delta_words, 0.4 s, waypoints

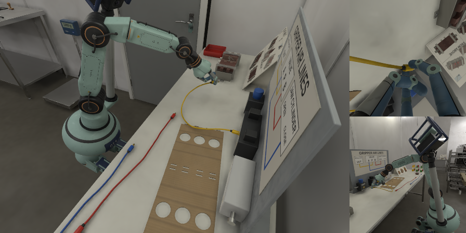R 202 502 824, 65 75 14, 73 -66 16, 20, tips 0 28 102, 13 3 146, -12 1 146. Base. Camera 618, 1 67 74, 100 -1 0

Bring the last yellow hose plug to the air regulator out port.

R right 60 down 3 near 69 cw 27 close 15t500500500i486497493m514498494 B500500500
